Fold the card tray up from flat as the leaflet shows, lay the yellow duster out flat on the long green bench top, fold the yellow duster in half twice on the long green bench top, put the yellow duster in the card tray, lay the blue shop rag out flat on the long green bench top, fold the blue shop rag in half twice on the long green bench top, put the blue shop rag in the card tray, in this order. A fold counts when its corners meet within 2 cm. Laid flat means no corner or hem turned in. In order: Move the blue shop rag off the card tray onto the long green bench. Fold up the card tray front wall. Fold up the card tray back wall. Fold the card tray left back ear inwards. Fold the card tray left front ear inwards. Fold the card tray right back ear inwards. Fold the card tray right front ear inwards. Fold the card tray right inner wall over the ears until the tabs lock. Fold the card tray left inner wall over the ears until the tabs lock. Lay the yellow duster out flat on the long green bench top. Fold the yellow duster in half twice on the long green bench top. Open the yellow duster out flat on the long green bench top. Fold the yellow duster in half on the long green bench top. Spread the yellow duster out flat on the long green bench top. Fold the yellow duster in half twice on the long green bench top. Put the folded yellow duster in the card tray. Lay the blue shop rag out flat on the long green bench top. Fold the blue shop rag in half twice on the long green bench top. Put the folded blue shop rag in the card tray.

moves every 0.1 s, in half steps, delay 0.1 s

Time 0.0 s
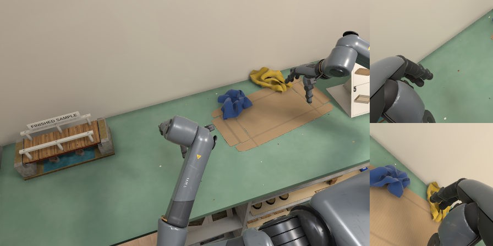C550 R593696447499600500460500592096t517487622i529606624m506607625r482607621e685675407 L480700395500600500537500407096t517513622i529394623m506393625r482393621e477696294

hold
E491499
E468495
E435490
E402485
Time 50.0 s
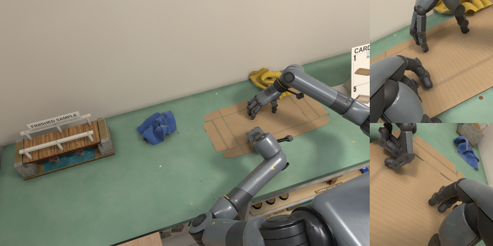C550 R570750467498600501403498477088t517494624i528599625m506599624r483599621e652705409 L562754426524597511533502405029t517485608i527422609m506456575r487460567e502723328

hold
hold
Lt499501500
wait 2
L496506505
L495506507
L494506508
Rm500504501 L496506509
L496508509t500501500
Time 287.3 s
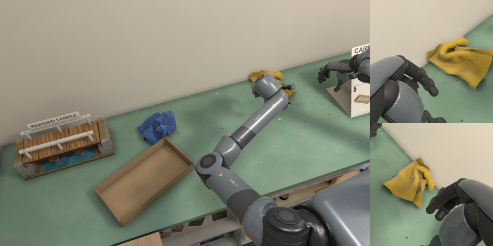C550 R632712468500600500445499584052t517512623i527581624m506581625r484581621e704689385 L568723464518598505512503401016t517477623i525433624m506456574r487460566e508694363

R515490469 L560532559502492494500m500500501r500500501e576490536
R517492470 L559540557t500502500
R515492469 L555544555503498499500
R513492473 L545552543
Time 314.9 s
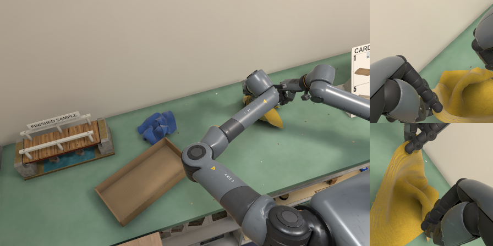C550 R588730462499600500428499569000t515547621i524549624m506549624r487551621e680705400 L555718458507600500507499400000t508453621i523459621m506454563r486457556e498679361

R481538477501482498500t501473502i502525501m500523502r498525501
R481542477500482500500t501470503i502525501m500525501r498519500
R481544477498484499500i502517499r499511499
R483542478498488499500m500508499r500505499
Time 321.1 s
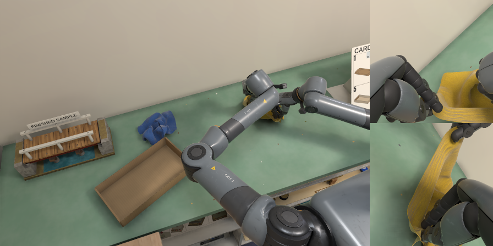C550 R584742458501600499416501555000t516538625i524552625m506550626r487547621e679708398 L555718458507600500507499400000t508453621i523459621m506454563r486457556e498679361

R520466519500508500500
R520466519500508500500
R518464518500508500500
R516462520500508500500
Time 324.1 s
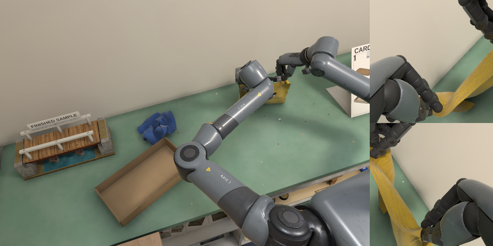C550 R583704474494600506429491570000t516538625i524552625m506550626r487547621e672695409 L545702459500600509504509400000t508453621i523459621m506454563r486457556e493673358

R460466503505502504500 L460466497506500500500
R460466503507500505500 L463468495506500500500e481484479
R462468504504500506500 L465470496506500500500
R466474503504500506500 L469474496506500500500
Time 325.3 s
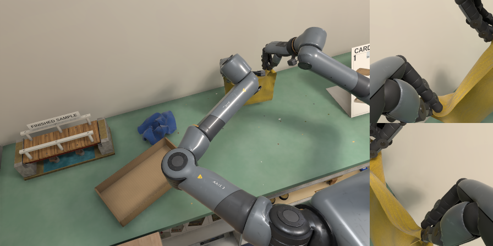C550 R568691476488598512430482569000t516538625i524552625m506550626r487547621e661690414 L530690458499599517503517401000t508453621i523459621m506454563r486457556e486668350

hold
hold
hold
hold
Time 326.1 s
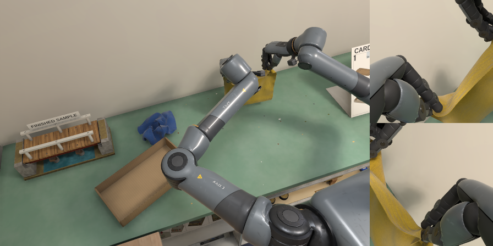C550 R568691476488598512430482569000t516538625i524552625m506550626r487547621e661690414 L530691458499599517504517401000t508453621i523459621m506454563r486457556e486668350

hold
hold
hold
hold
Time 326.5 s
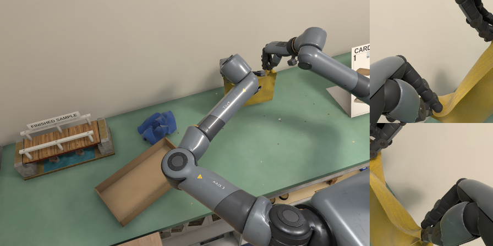C550 R568691476488598512430482569000t516538625i524552625m506550626r487547621e661690414 L530691458499599517504517401000t508453621i523459621m506454563r486457556e486668350

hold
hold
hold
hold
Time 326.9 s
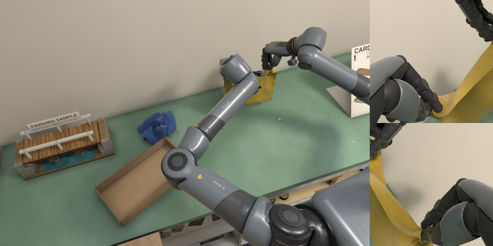C550 R568691476488598512430482569000t516538625i524552625m506550626r487547621e661690414 L530691458499599517504517401000t508453621i523459621m506454563r486457556e486668350

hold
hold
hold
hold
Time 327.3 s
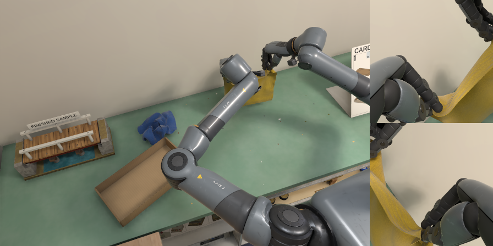C550 R568691476488598512430482569000t516538625i524552625m506550626r487547621e661690414 L530691458499599517504517401000t508453621i523459621m506454563r486457556e486668350

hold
R502506496498500499500 L499502497500506500500
R500514494 L500506496500514500500
R500524489497500497500 L498510495498520499500
R502528486497500497500 L498512495498524499500
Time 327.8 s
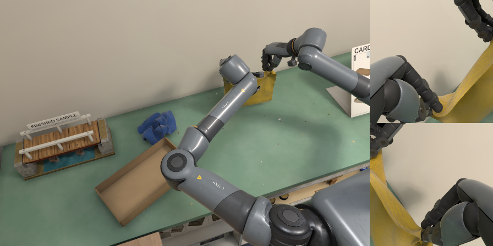C550 R568692475488599512430483570000t516538625i524552625m506550626r487547621e661691414 L530691458500599516499516401000t508453621i523459621m506454563r486457556e485669349

R504530484497500497500 L498512495498526499500
R505528483497500497500 L499512493497528501500
R505526478497500497500 L500514489497528501500
R505524476497500497500 L502518484497526501500
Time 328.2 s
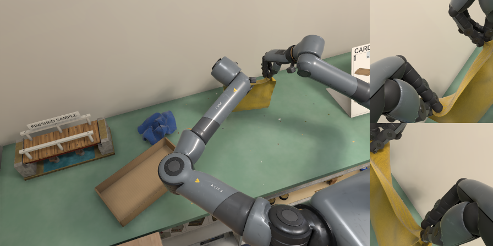C550 R569699472491599509430487570000t516538625i524552625m506550626r487547621e662693413 L530694456503599514480515403000t508453621i523459621m506454563r486457556e484669347

R506522474497500497500 L505522476496524500500
R509522473497500497500 L508524471496520500500
R509522473496500498500 L509524467496516500500
R509522473496500498500 L510524465495514502500
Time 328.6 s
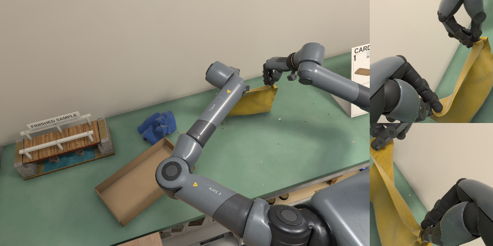C550 R570704466493599508430490570000t516538625i524552625m506550626r487547621e665696411 L531699452504599511463512408000t508453621i523458621m506454563r486457556e482671344

R508522475497500497500 L513526464495510502500
R508524475497500497500 L510528465495508502500t510491497i500507496
R510524476497500497500 L509528467495506502500t510488496i499510495
R509524478497500497500 L511528468495504502500t510486495i499512494e492500484
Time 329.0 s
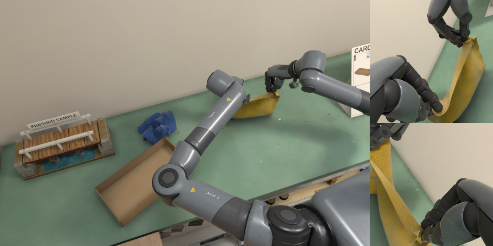C550 R572709461494600505429492570000t516538625i524552625m506550626r487547621e668699408 L533704444504600508455509411000t508453621i523459621m506454563r486457556e480672340

R509524478497500497500 L512528466t510483494i499514492
R509526478 L514530467496502500500t511481492i499517490
R507524477497500497500 L511530468495502502500t511483493i499514491
R507524477 L512528470495500502500t511481492i499516490
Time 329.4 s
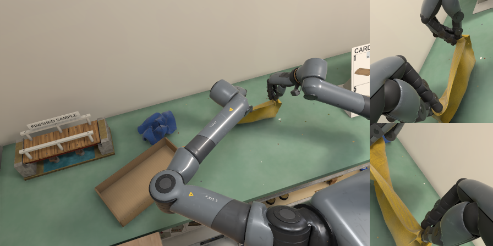C550 R574714456496600504429495571000t516538625i524552625m506550626r487547621e671701406 L536711437503600505453506412000t508453621i523459621m506454563r486457556e478674336

R509526478497498497500 L512530470495500502500t510487496i499510495
R510526476m500492496 L511530472t510486495i499511494
R507522477496500498500 L509528473497500503500t511483494i499513492
R506520481 L508524475t510485495i499513493
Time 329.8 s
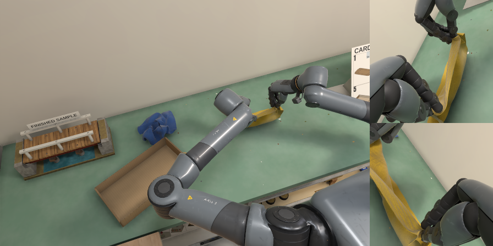C550 R576720451498600502429498570000t516538625i524552625m506550626r487547621e674703403 L538717431501600502453502412000t508453621i523459622m506454563r486457556e477676333

R505516487499500497500 L507520479497500501500t510492498i500505497
R504512491499500497500 L506516485t510490497i500508496
R502506494 Lt510492498i500506497
hold
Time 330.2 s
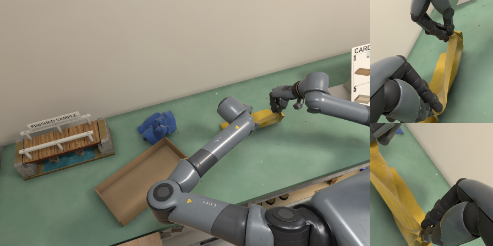C550 R577723447499600500429499570000t516538625i524552625m506550626r487547621e675704402 L540722426500600500453500412000t508454622i523458622m506454564r486457556e476677331

hold
hold
hold
R502504494500498500500e502510501 L501506492498494499500
R505512487500496500500 L504512484498488499500
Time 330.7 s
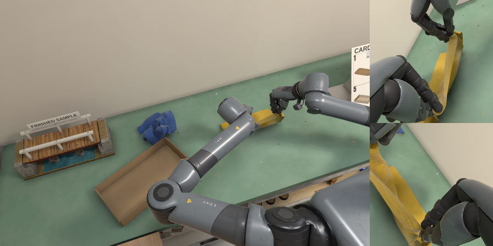C550 R577724447500600500429500570000t516538625i524552625m506550626r487547621e675704401 L540722426500600500454500411000t508454622i523459621m506454564r486457556e476677331

R508520482500496500500 L507518479499482502500t510490497i500507496
R509522478500494500500 L508520475501476503500t510487496i499510495
R511526474500492500500 L510526470500474500500t510485495i499512494
R511526474500492500500 L510526470500476500500t511482493i499514492
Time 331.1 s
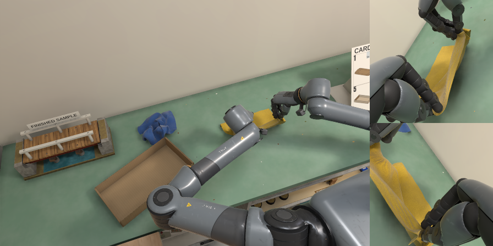C550 R579728443500600500426500567000t516538625i524552625m506550626r487547621e678707399 L541726421500600500468499405000t508454622i523459622m506454564r486457556e476681329

R511526474500492500500 L509524473500476500500t511480492i499517490
R511526474500492500500 L511524474500474500500t511477490i498519488
R511526474500494500500 L511526472500474500500
R510526476500494500500 L511524472500476500500
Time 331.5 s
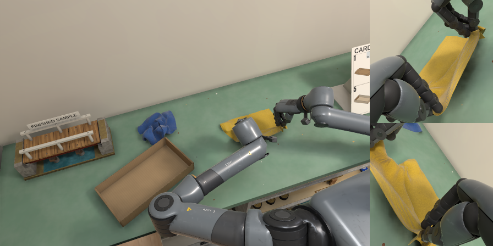C550 R581734437499600500422499563000t516538625i524552625m506550626r487547621e682709395 L544731415500600500486500401000t508453621i523460621m506454564r486457556e476686327

R510526476500492500500 L510524472500476500500i499517489
R510528476498492499500 L511526472499474502500t511482492i499514491
R510528476498494499500 L511526474499474502500t510490497i499507496
R510526476500494500500 L511526472500476500500t510493498i500503498
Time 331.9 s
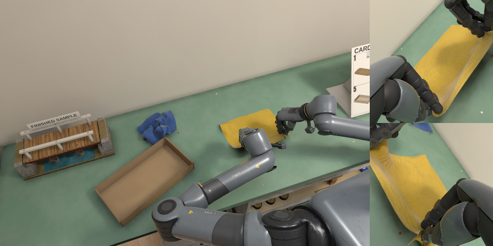C550 R583739432500600500419500559000t516538625i524552625m506550626r487547621e686710391 L546737409500600500505500400000t508452621i523461620m506454563r486457556e478692326

R511526474500494500500 L511526472500476500500
R511526474500494500500 L509524473499476502500e511524505
R509524478500494500500 L510522476499476502500
R510522482500494500500 L509522478500478500500t510492498i500505498
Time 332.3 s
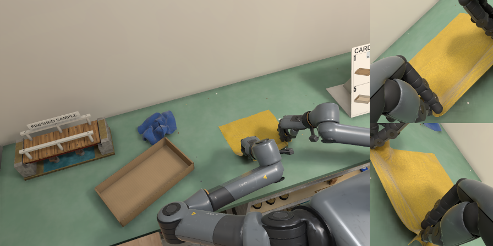C550 R585745427500600500417500555000t516538625i524552625m506550626r487547621e690711387 L548742403500600500524500403000t508452621i523461620m506454563r486457556e480698326

R509516484 L507518483500484500500t509493499i499504499
R505512487500498500500 L505512489500490500500
L503506493
hold
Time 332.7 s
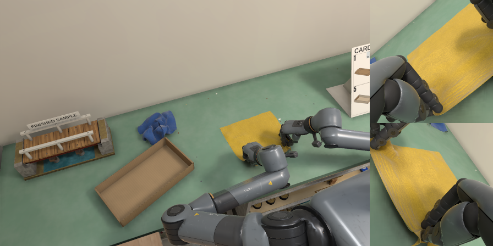C550 R586748424499600500415499553000t516538625i524552625m506550626r487547621e692711384 L550745400500600500534500406000t508454622i523459621m506454564r486457556e483703326

hold
hold
L500498500500498500500t509493498i500502499
Lt507505502i501490504m500504509r500502504
L500500500t508531505i503461507m500494539r501505526
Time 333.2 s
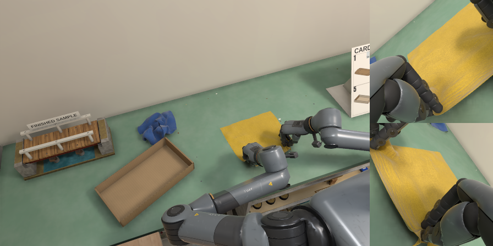C550 R586748424499600500415500553000t516538625i524552625m506550626r487547621e692711383 L550745400500600500535500406000t508454622i523459621m506454564r486457556e483703326

Lt504543504i506441504m500461559r499481557
Lt504544500m500444550r496445560
Lt504530497m500448524r495432538
Lt504522496i501487497m500473504r496455511
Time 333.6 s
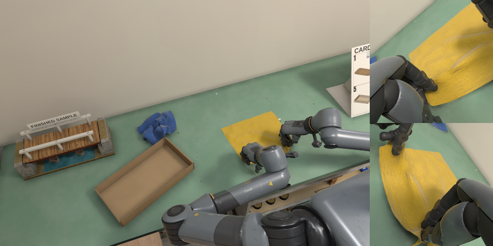C550 R587748424500600500415500553000t516538625i524552625m506550626r487547621e692711383 L550745400500600500535500406056t513491626i527411628m506426621r486444612e483703326

Li501489497m500485499r498483499
Lt500507498r499492498
hold
hold
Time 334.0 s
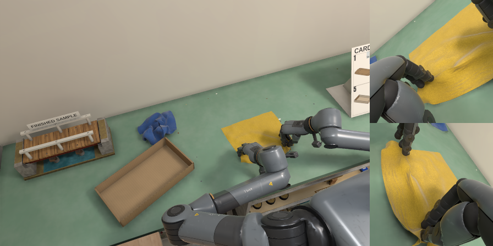C550 R587748424500600500415500553000t516538625i524552625m506550626r487547621e692711383 L550745400500600500535500406096t517512622i529396624m506395625r482398622e483703326

R504500495t502517494i499492497m500496497r500503501 L499496502500502500500r500498500
R509500493t501500498i501507500m500510499r499513502 L497490501500504500500
R515496489t501481499i502523500m500524499r497529501 L496484500500504500500
R518492488t501473500i503527500m500527500r497530500 L496480500500504500500
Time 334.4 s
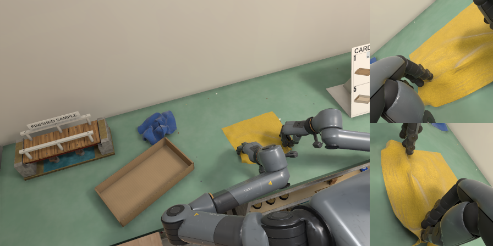C550 R587748423499600500415500553000t516539624i524553626m506552625r487551621e693711383 L550745400500600500533500406096t517513622i529394624m506393625r482393621e483702326

R515486489500502500500t500475500i502522499m500519499r498521499 L495478502500506500500
R510480496t500487500m500511500 L495480502500506500500
R505476498500504500500 L496480505500506500500
R504476500t500499500m500503500 L496480505500506500500e492482503
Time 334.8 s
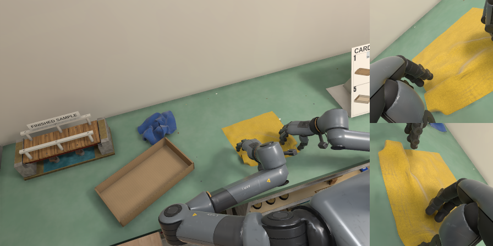C550 R591745421499600500416499554049t517513624i527580625m506578625r484580621e697708381 L548740401500600500530500405096t517513622i529394624m506393625r482393621e481700325

R503474499500504500500 L496480505500504500500
R503474499498506499500 L496478505500504500500
R502474501 L496478505500506500500
R500474500500504500500 L494480504500506500500
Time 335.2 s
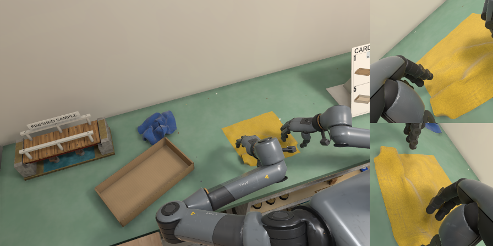C550 R591740421499600500418500557052t517512624i527581625m506581625r484581621e697707382 L548736402500600500526500403096t517513622i529394624m506393625r482393621e480697326

R500476500e486524492 L495482502500504500500
R502478501500504500500e471554477 L497484503500504500500
R502484501e464562472 L497486503500504500500
R502490501501502498500e465552475 L497490503
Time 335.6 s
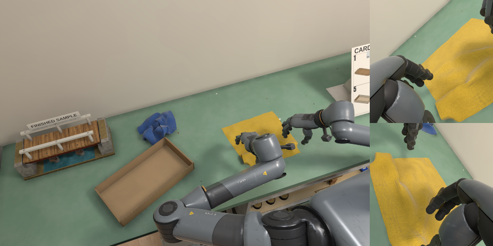C550 R592735421499600500419500559052t517512624i527581625m506581625r484581621e694712380 L547732402500600500522500403096t517513622i529394624m506393625r482393621e479694325

hold
R500498500
hold
hold
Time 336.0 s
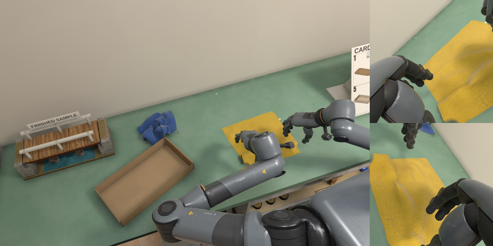C550 R592733421500600500420500560052t517512624i527581625m506581625r484581621e689719377 L546731403500600500521500402096t517513622i529394624m506393625r482393621e478693325

L504506506500504500500t500497501i500503501m500503500r500503500
L507516514500508500500t500492502i499508501m500508500r501509500
L512526522498512499500t500489502i499511501m500512500r501512500
L515532528498516499500t500489501i499512500m500512500r501512500
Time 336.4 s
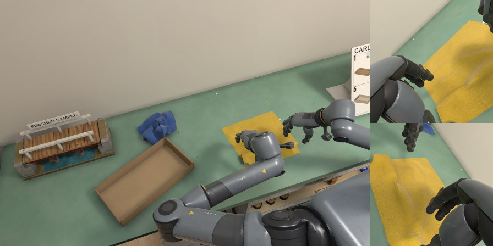C550 R592733421500600500420500560052t517512624i527581625m506581625r484581621e689719377 L547732404500600500519500402096t517510623i529398625m506396625r482396621e479694326

L512536529500514500500t500488500i499511500m500512500r501512500
L512538524500512500500t500490500i499510500m500511500r501511500
L509536519500510500500t500495500i500504500m500505500r500505500
L507534514500508500500t500496500i500503500m500504500r500504500
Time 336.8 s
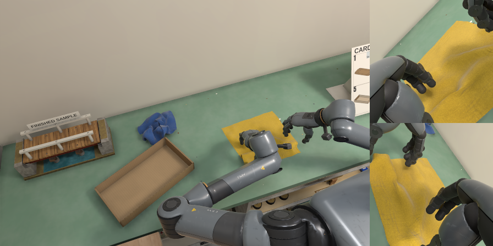C550 R592733421500600500420500560052t517512624i527581625m506581625r484581621e689719377 L550740410500600498508498400067t517496624i527413625m506412625r484412621e481697329

L502528510500506500500m500501500
L502520505t500486500i499508500m500504500
L501510503503502499500t500498500i500501500m500501500
Lt500489499i500506499m500504499
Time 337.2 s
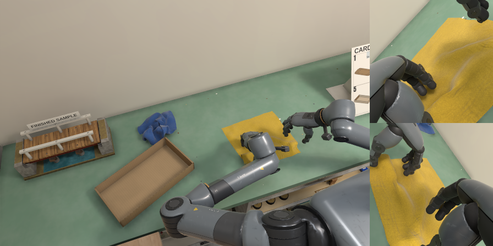C550 R592733421500600500420500560052t517512624i527581625m506581625r484581621e689719377 L551746412500600498504498400058t517490624i527417625m506415625r484416621e482699330

L500500500500500500500t500505500i500497500m500499500
hold
L500500500
hold
